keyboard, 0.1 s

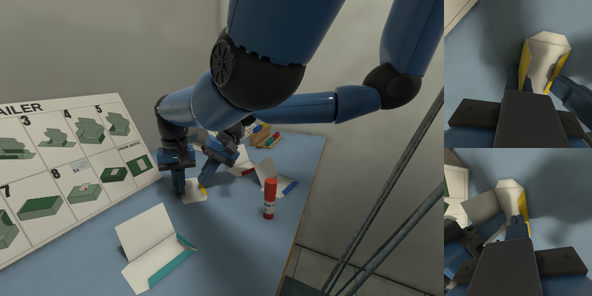R -60 290 518, -54 83 -14, 81 55 21, 0. L -124 308 493, 0 100 0, 97 0 25, 4. Base. Camera 321, -1 35 94, 100 2 0

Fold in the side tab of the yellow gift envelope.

R> z5 L> x4
